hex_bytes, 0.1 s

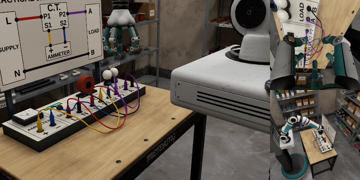R -50 242 1032, 1 99 -12, 18 -12 -98, 76, tips 0 -46 147, 43 -14 147, 27 37 147, -27 37 147, -43 -14 147. Base. Camera 1267, 0 36 93, 100 1 0

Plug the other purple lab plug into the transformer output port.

88789D79688581C80462D8007D37FF82A7EF80081A8258007DB8258007D47EF801800800800
